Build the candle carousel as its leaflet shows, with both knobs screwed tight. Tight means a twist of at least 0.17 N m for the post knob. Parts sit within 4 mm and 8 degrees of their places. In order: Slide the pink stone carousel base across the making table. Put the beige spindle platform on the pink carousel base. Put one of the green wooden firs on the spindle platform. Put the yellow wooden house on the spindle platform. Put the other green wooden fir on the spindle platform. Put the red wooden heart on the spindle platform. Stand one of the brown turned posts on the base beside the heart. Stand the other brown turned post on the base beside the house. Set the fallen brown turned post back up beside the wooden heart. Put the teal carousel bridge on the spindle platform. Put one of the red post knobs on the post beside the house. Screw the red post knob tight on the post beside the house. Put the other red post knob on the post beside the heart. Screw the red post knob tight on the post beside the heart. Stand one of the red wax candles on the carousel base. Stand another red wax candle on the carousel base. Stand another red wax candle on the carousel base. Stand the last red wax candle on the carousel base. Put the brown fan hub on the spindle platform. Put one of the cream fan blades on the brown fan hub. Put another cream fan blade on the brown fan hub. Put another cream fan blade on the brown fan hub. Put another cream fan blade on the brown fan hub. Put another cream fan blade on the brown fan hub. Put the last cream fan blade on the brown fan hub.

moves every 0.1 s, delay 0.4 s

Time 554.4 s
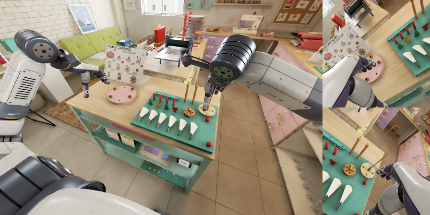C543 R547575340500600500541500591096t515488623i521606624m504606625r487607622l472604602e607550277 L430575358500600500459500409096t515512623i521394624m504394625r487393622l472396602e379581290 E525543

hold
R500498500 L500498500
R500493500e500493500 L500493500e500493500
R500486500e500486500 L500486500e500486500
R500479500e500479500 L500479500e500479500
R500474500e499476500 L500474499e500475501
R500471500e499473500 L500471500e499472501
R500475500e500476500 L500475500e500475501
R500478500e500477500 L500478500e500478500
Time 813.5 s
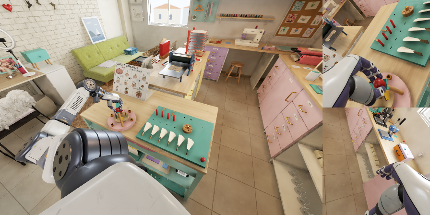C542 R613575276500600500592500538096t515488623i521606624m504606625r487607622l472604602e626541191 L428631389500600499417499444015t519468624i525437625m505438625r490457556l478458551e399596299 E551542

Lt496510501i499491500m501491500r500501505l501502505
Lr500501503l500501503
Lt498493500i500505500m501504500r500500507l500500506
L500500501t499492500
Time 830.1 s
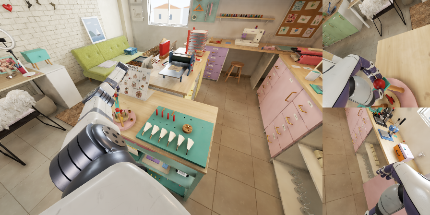C542 R613575276500600500592500538096t515488623i521606624m504606625r487607622l472604602e626541192 L414630428504600498600496508017t514469624i524437625m506437625r490458556l478459551e434581348 E551542

L500500500502519503500e474505483
L500500500501525501500t503471488i497516494m499515494l501500500e474510480
L500500500500529500500t503470487e477516477
L500500499500532500500t502471488e479520475
L500500500501540500500t502472489m500513495
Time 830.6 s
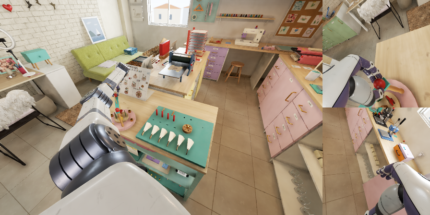C542 R613575276500600500592500538096t515488623i521606624m504606625r487607622l472604602e625541191 L414631428502600499600498501016t515469624i524437625m506438624r489457556l478459551e430581345 E551542

L499500500501548500500t501475490i498515495m501512495
L499500500501554500500t500477492i499513496m501510496
L499500500500556500500t500479492i499512496
L499500500501554500500t500480493i498511496m499509496
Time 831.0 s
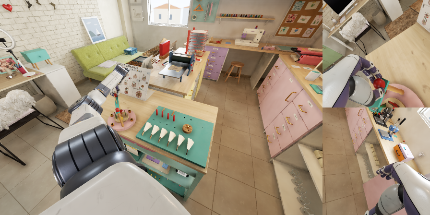C542 R613575276500600500592500538096t515488623i521606624m504606625r487607622l472604602e626541191 L415631428501600499593499463016t516468624i523437625m505438625r489457556l478458551e421587337 E551542

L500500500501551499500t500482494i498510497m499508497
L500500500501550499500t499483495
L500500501500549499500m500507497
L500500501500547499500t500482494i498509497
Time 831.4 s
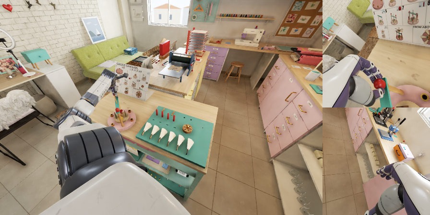C542 R613575276500600500592500538096t515488623i521606624m504606625r487607622l472604602e626541192 L414631428500600499545499411016t516469624i524438625m506438625r489457556l478458551e412592325 E551542

L501500501500538500500
L501501500501529500500
L501501500501524500500t501481494i498510497m500508497
L500501500500523500500t501479493
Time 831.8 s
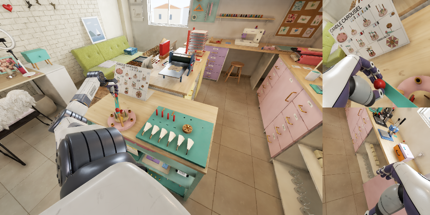C542 R613576276500600500592500538096t515488623i521606624m504606625r487607622l472604602e626541192 L414631428500600499478499403017t515470624i524438625m505438625r489457556l478458551e410590324 E551542

L500500500500521500500t501478492i498511496m500509496
L499500500500514500500
Lm500509497
hold
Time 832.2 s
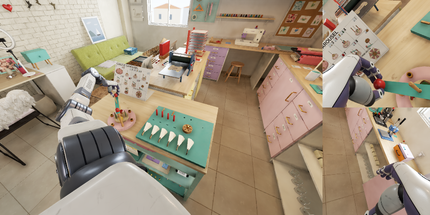C542 R613576276500600500592500538096t515488623i521606624m504606625r487607622l472604602e626541191 L414631428500600500438500422017t514470624i524438625m506438625r489457556l478458551e415584333 E551542

Lt501477492
hold
Lt501487496i499507498m500505498
L500500500500498500500t500499500i500501500m500501500
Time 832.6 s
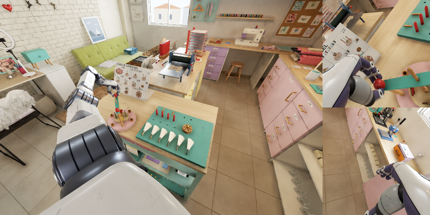C542 R613576276500600500592500538096t515488623i521606624m504606625r487607622l472604602e626541191 L414631428500600500423500436016t514469624i523438625m506438624r489457556l478458551e420578340 E551542

L501500500499491500500t500502500i500498500m500498500
L501500499499480500500t500503500i500496500m500496500e484524477
L500500499500472500500t500503500i500495500m500496500
L499499499501467500500i500497500m500497500e490536472
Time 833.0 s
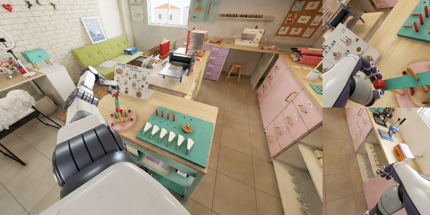C542 R613575276500600500592500538096t515488623i521606624m504606625r487607622l472604602e626541192 L414631428500600500423500436017t514470624i524438625m506438625r489457556l478458551e420578340 E551542

L500499500500460500500t501502500i500498500m500498500r500501504l500501503e500537477
L501500500500453500500m500498500
L501500501500448500500r501503504l501503504
L500500501500447500500m501499500r501502504l501501504
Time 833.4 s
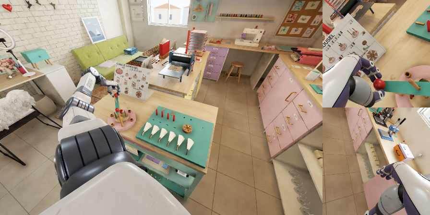C542 R613576276500600500592500538096t515488623i521606624m504606625r487607622l472604602e626541191 L414631428500600499440499420024t514473624i524434625m506434625r489457556l478458551e415586332 E551542

L500501501500446500500l501501504
L500501501500446500500r500500502
L501501500500446501500r500500502l500500502
L501500500499445501500
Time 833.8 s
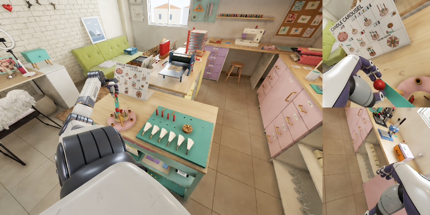C542 R613575276500600500592500538096t515488623i521606624m504606625r487607622l472604602e626541191 L414630428500600499497499400028t515475624i524432625m506432625r490459560l478460554e414597324 E551542

L500499500499447500500r500500502
L500499501499449500500
L499500500499455500500
L499500500499463501500
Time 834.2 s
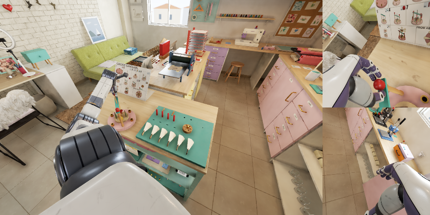C542 R613575276500600500592500538096t515488623i521606624m504606625r487607622l472604602e626541192 L414631428501600501565500424029t515475624i524432625m507431625r490460564l479461558e420599328 E551542

L499500500499468500500
L500499500499471500500
L500499499499480500500
hold
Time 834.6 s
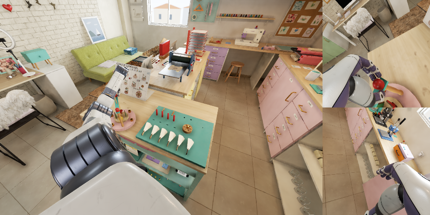C542 R613575276500600500592500538096t515488623i521606624m504606625r487607622l472604602e626541191 L415631428501600501599499484029t515475624i524432625m507431625r490460566l479461559e433594341 E551542

L500500500500498500500
hold
L500500500
Lt500495500i500505500m500505500
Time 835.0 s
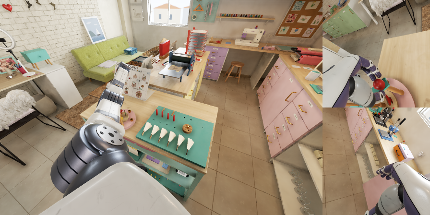C542 R613575276500600500592500538096t515488623i521606624m504606625r487607622l472604602e625541191 L414630428501600500597499523029t515475624i524432625m507431625r490460566l479461559e445584351 E551542

L500500500500501500500
L499500499500503501500i500505500m500505500
L498500499500507501500t500499500i500502500m500502500
L499500500500514500500t502484495i499507498m499507497r500499499l500500499
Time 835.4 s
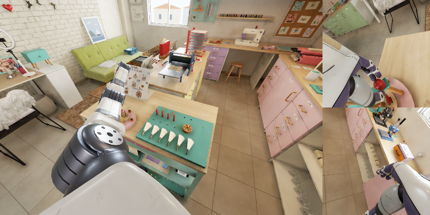C542 R613575276500600500592500538096t515488623i521606624m504606625r487607622l472604602e626541192 L414630428501600500597499525029t515475624i524432625m507431625r490460566l479461559e446583351 E551542

L501500500500525499500t503470488i498513495m499513494r500500497l501500497e481528480
L500500500500534500500t504465484i497517493m499516492e478534473
L499500499500541500500t503468486r500500497l501499497
L499500499500548500500t503468486i497518494m500516493r500500497
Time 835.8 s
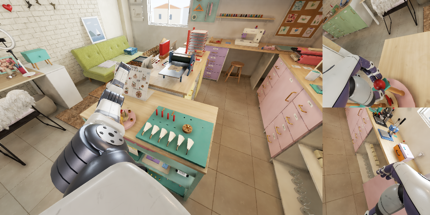C542 R613575276500600500592500538096t515488623i521606624m504606625r487607622l472604602e625541191 L414630428500600500598500521021t515472625i524436626m507436625r490460566l479461559e444586350 E551542

L500500499500552500500t503469486i498517494l500500498
L500500499500553500500t502471487i498516494m500515493r500500497l500500498
L500500500500553499500t502474490i497514495m499513495l500500498
L500500501500554499500t501477491i497512495m499512495r499499497l500499498
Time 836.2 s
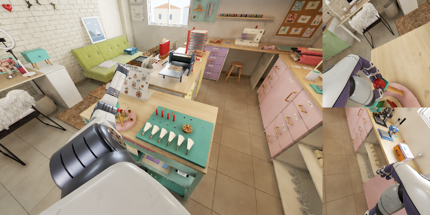C542 R613575276500600500592500538096t515488623i521606624m504606625r487607622l472604602e626541191 L414631428500600500598500478016t516468623i523437625m506437624r491460563l479461556e435597340 E551542

L500501501501553499500t501479492i498511496m499511496l500499498
L500501500501553499500t501480493m499510496
L501501500500553499500t501481494i498511497r500499499l500499499
L501501500500554499500t501480493
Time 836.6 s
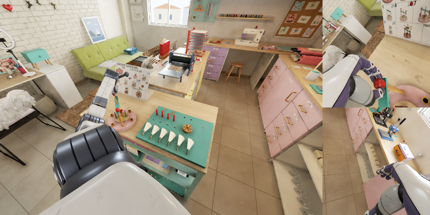C542 R613575276500600500592500538096t515488623i521606624m504606625r487607622l472604602e626541191 L414631428500600499558499418016t516468624i524438625m507437625r491460559l479460553e423603328 E551542

L501501501500549499500t501479493r500499499
L501501501500539499500
L501501500500533499500
L500501500500529499500t501478492i498511496r500498499
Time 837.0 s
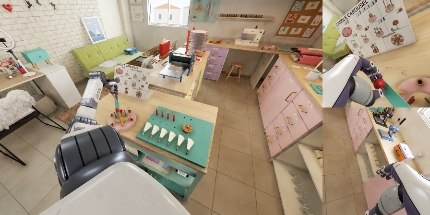C542 R613575276500600500592500538096t515488623i521606624m504606625r487607622l472604602e626541192 L414631428499600499488499401017t515469624i524437625m506437625r490459557l478459552e417599325 E551542

L499500500500520500500
L499500500500508500500
hold
Lt501477492i498512496m500511496
